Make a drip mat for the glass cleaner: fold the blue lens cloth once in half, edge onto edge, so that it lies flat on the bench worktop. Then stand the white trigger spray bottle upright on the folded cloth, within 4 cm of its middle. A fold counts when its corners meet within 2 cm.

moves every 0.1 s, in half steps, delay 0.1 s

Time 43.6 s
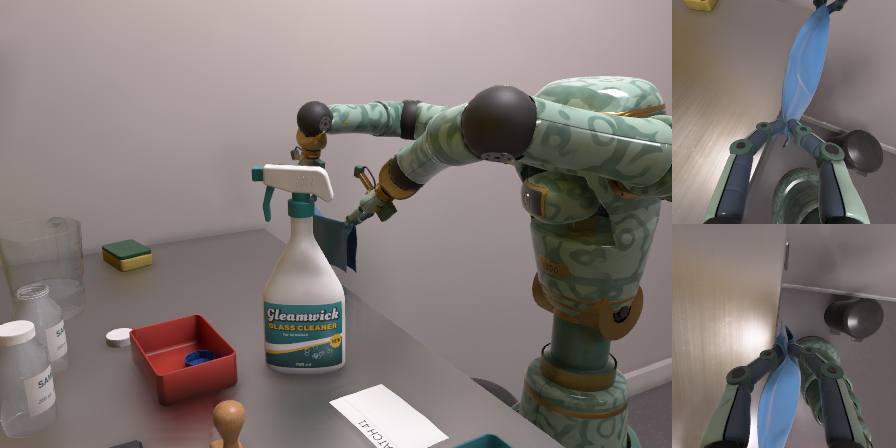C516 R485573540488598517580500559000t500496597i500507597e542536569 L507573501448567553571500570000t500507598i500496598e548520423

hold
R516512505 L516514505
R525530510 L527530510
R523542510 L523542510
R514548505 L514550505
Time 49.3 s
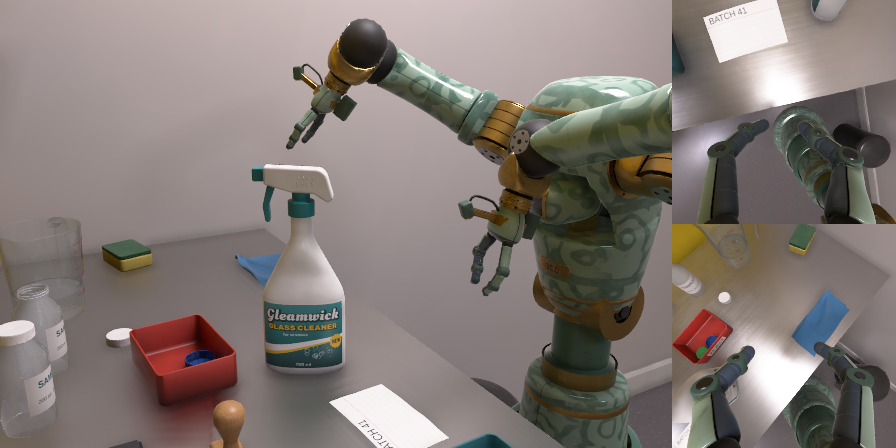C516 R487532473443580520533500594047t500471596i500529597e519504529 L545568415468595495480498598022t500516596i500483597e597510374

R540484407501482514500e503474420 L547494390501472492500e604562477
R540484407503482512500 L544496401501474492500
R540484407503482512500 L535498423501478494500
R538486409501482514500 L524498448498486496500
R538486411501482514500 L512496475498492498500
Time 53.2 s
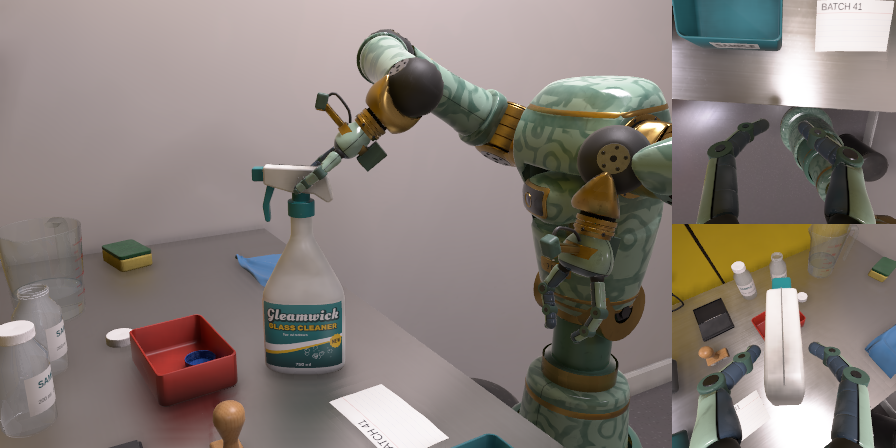C516 R489538427424564502503500600037t500476597i500524597e520503489 L556567387477597489455500590022t500516596i500483597e625525369

Rt500505500i500495500
Rt500506500i500494500
Rt500506500i500494500
Rt500506500i500494500
Rt500502500i500494500
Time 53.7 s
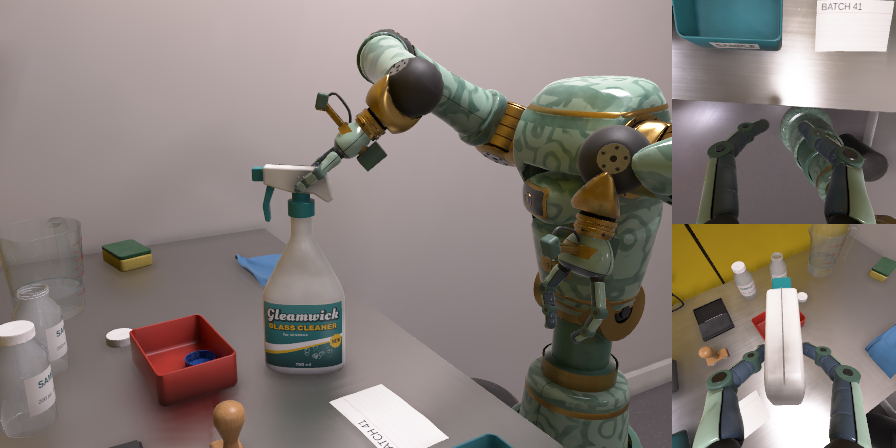C516 R489538427424564502503500600022t500484597i500517597e520503489 L556567387477597489455500590022t500516596i500483597e625525369

Rt500507498i500490497
Rt500520490i500473485
Rt500530481i500462470
Rt500531477i500461465
Rt500531477i500461465
Rt500530478
Rt500530479
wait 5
R502484504
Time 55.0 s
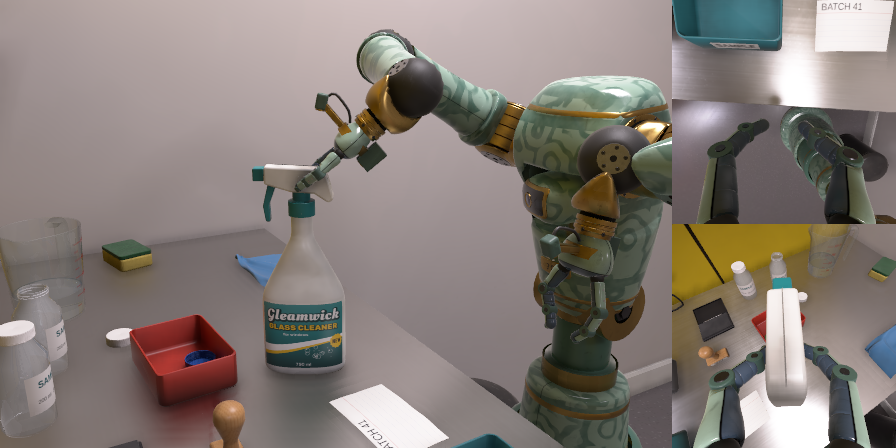C516 R489538427424564503503500600017t500487596i500515596e520503489 L556567387477597489455500590022t500516596i500483597e625525369

R502470504
R502462504
R504460502
R504472502
hold
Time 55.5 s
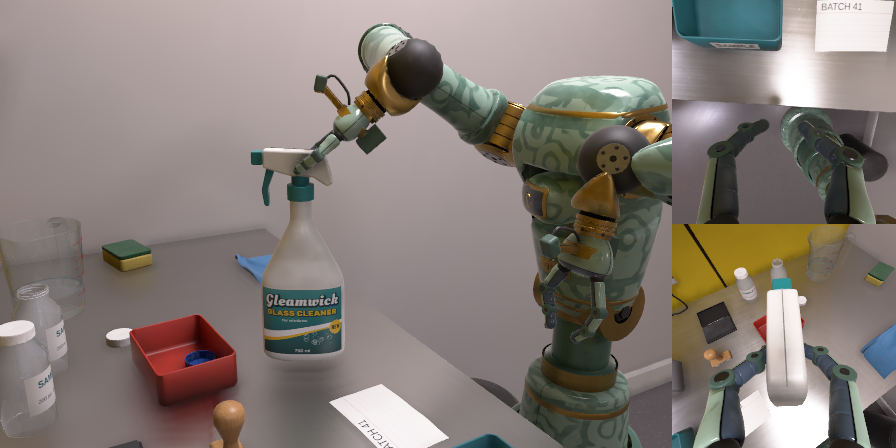C516 R489532427424564503503500600017t500487596i500515597e522501489 L556567387477597489455500590022t500516596i500483597e625525369

hold
R501496508
R501494516
R500494522
R500494526
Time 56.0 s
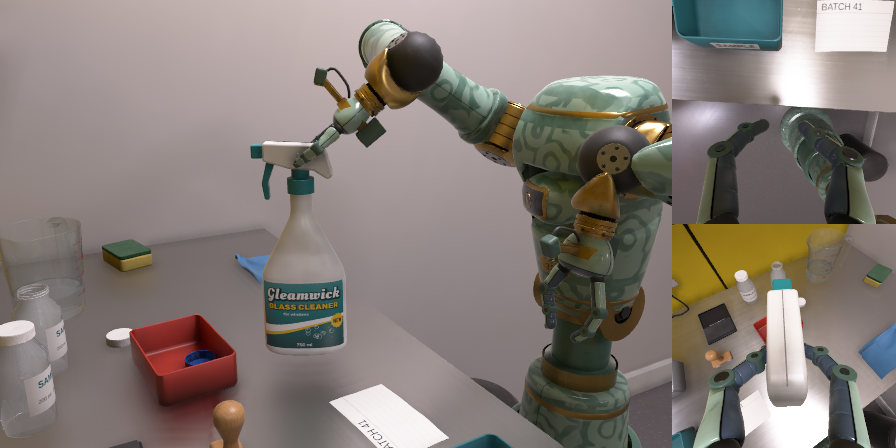C516 R489531428424564502503500600017t500487596i500515597e521500491 L556567387477597489455500590022t500516596i500483597e625525369

R497494536500504500500
R496494548500508502500e497492532
R493494560500512502500e497492540
R490494569500516500500e494496546
R490494577500516500500e494498552
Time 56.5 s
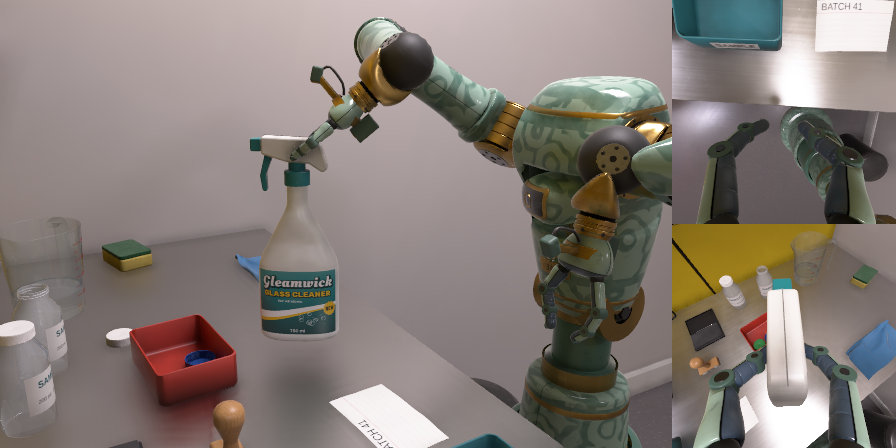C516 R487531439423564507508500600017t500487596i500515597e520499499 L556567387477597489455500590022t500516596i500483597e625526369

R489494583500516500500e495500558 L502498502
R487494589500518500500e497504562
R486494593500518500500e500506566
R486494595500518500500e504508569
R486492595500518500500e506512569
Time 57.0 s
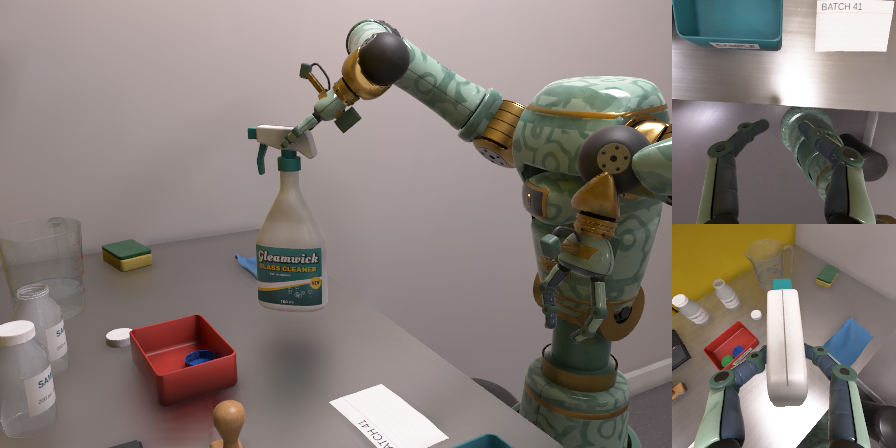C516 R483530462426564519525500597017t500487596i500515597e519499517 L556567387477597489455500590022t500516596i500483597e625526369

R488492593500518500500e508514567
R488494591500516500500e511518565
R487494587500516500500e513518559
R489494583500518500500e514518551
R490494575500518502500e514518545
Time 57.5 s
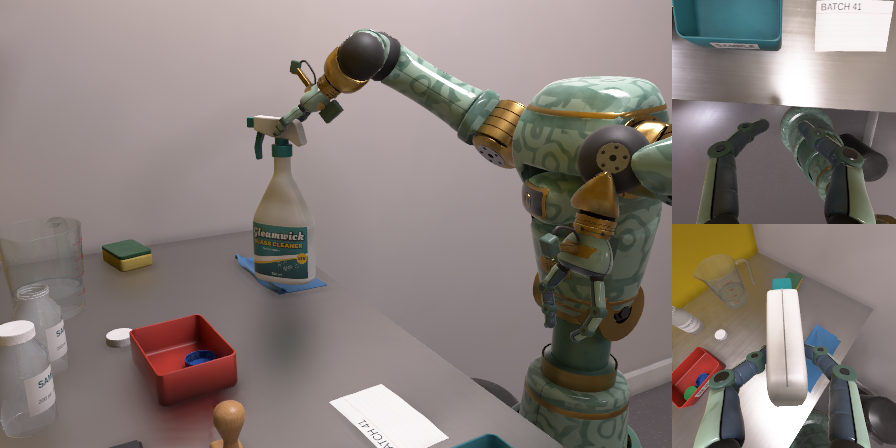C516 R478530488430565530540500592017t500487596i500515597e522503536 L556567387477597489455500590022t500516596i500483597e625526369

R490494567500516502500e513518537
R493492558502512500500e511516531
R496494548500508500500e508514523
R497506534500504500500e506514521
R500518524
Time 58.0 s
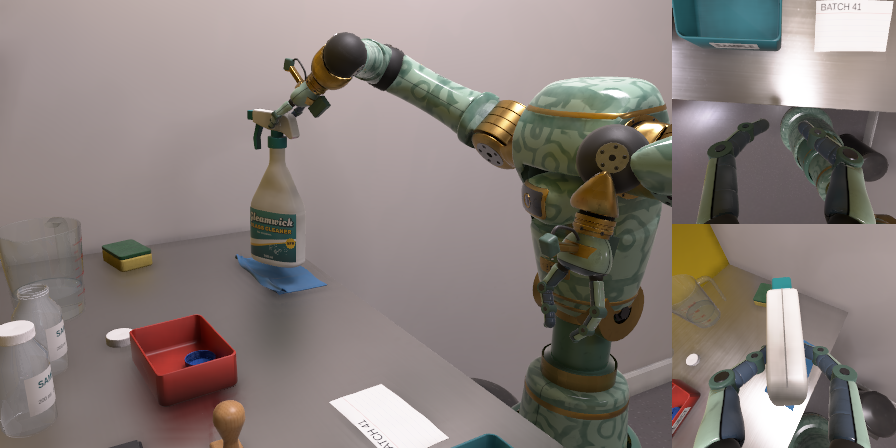C516 R475529506434564540552500586017t500487596i500515597e526509547 L556567387477597489455500590022t500516596i500483597e625526369

R501520516
R501516510
R502510504
R500508500
R500508498
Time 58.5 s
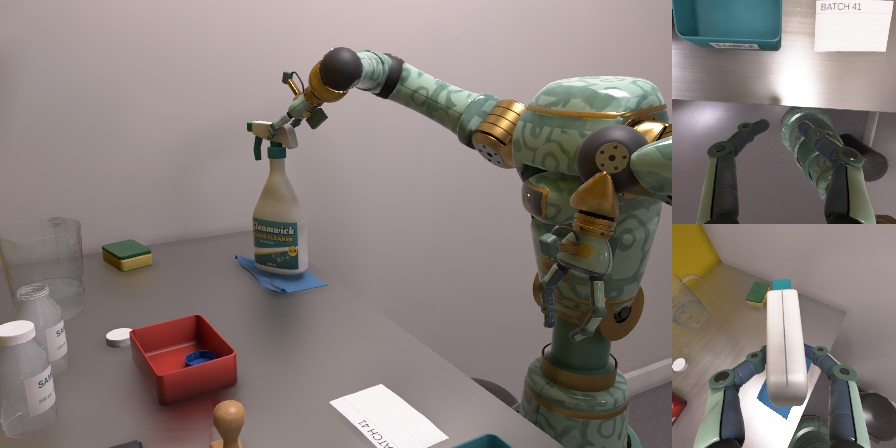C516 R474535510435564540552500585017t500487596i500515597e527512551 L556567387477597489455500590022t500516596i500483597e625526369

R500506498
hold
hold
hold
hold
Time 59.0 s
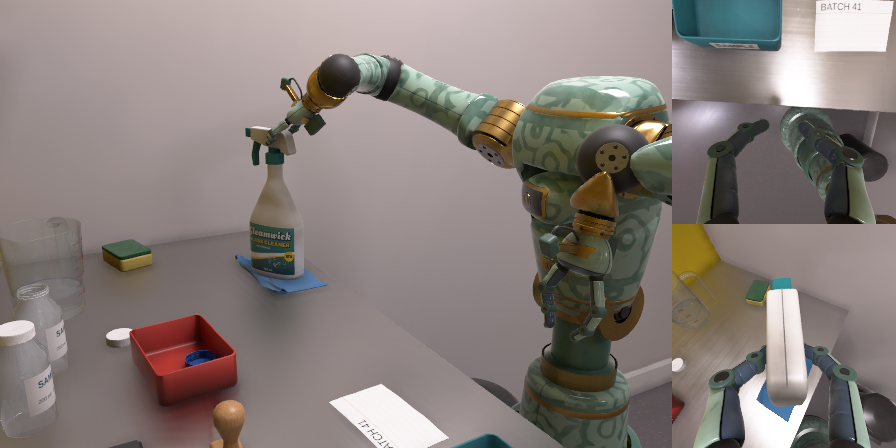C516 R474537510435564540552500585017t500487596i500515597e526513551 L556567387477597489455500590022t500516596i500483597e625526369

hold
R506494497
hold
hold
hold
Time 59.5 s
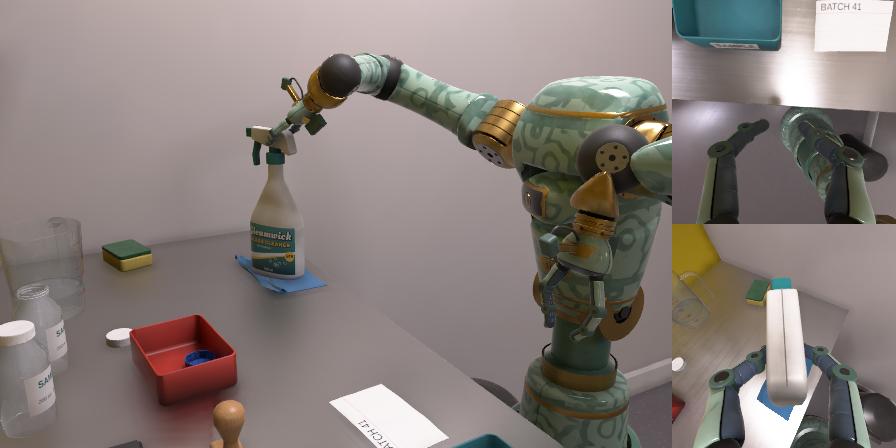C516 R474537509435564540552500585017t500487596i500515597e526513551 L556567387477597489455500590022t500516596i500483597e625526369

R502494498t500529480i500461464
R500494496500498500500
R498494496
R498496498500498502500
R500496498500496502500
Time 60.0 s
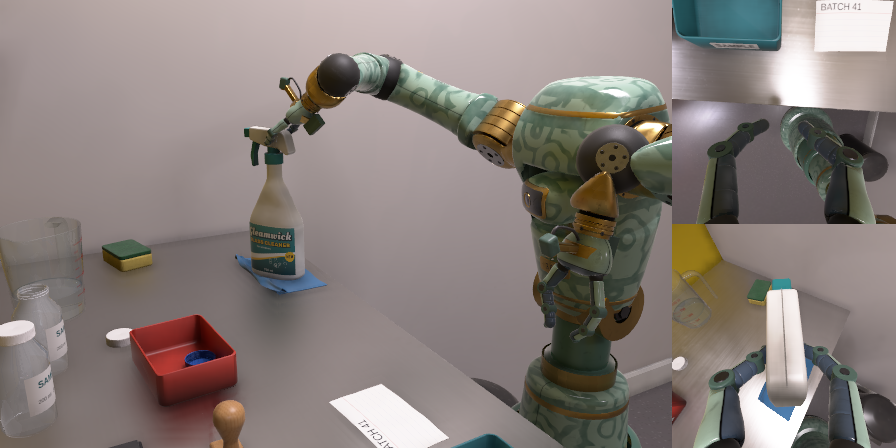C516 R473537509434564539551500586017t500487596i500515596e526513550 L556567387477597489455500590022t500516596i500483597e625526369

R500494496500496500500
hold
hold
hold
hold
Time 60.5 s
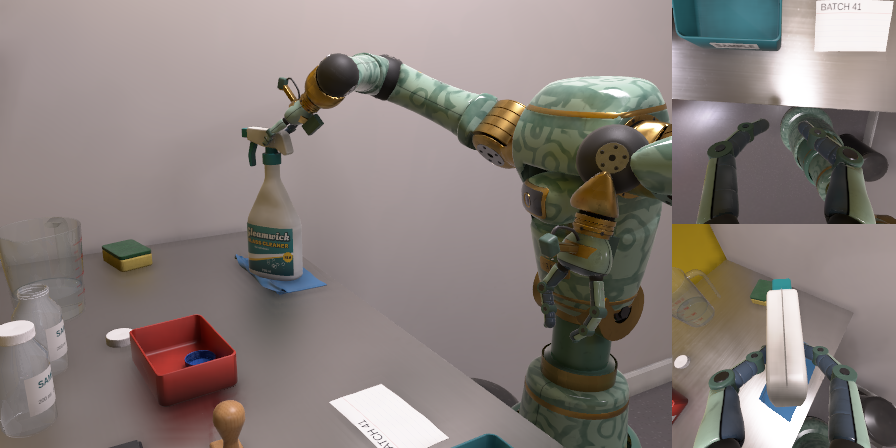C516 R472537508433564538549500587017t500487596i500515596e526513550 L556567387477597489455500590022t500516596i500483597e625526369

R504500500t500517492i500474486
R504502500t500499500i500499500
Rt500498500i500502500
Rt500496500i500504500
Rt500490500i500510500
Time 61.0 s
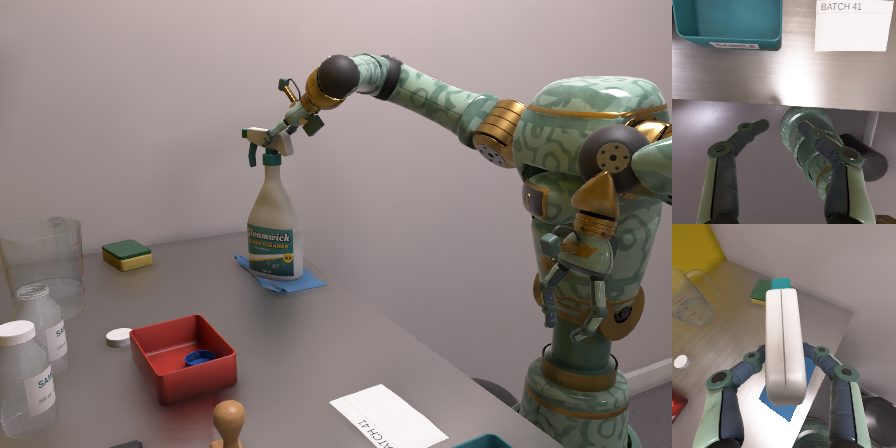C516 R473538508433564538549500587022t500484596i500517597e526513550 L556567387477597489455500590022t500516596i500483597e625526369

R502498500t500484500i500515500
R510484497t500487500i500512500
R521468492t500493500i500507500
R523458490
R523452490
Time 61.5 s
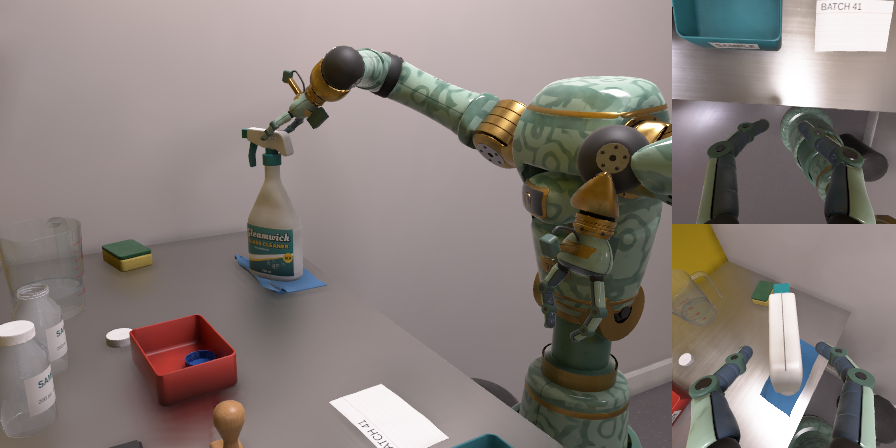C516 R475533507433564538549500587050t500469596i500530597e526512550 L556567387477597489455500590022t500516596i500483597e625526369

R523440490
R523428488e509462483
R521434490e509464483
R517448493e507474487
R508472499 L502498502
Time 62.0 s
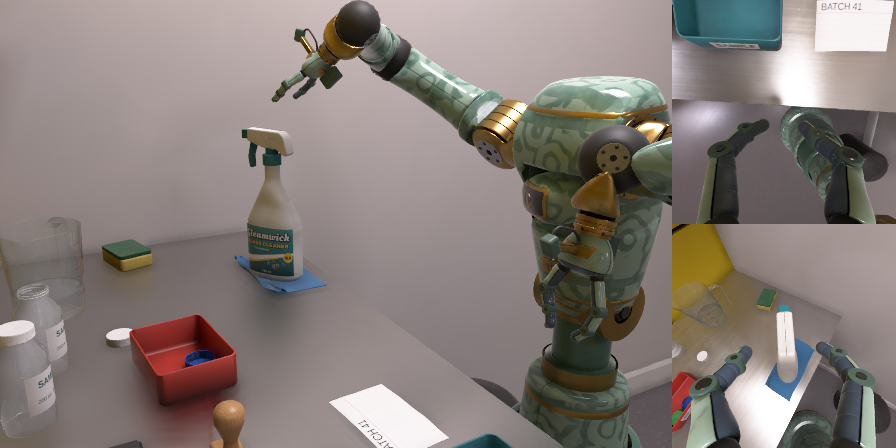C516 R480517504433564538549500587050t500469596i500531597e528504546 L556567387477597489455500590022t500516596i500483597e625526369

hold
R502498502
hold
hold
hold
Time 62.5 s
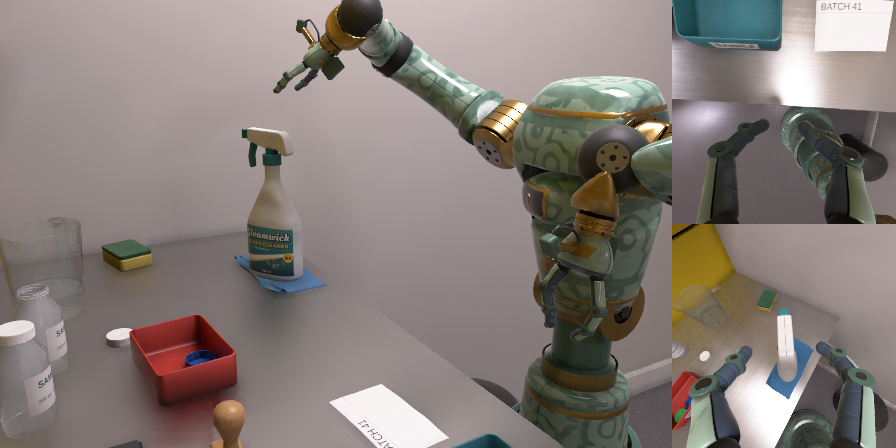C516 R481515503433564538549500587050t500469596i500531597e529502545 L556567387477597489455500590022t500516596i500483597e625526369

R502500502
hold
hold
hold
hold
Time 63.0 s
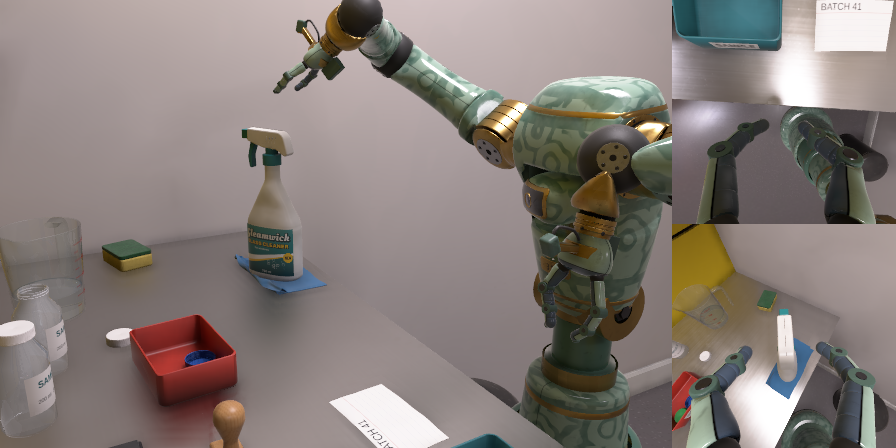C516 R481515504433564538549500587050t500469596i500531597e529502546 L556567387477597489455500590022t500516596i500483597e625526369

done
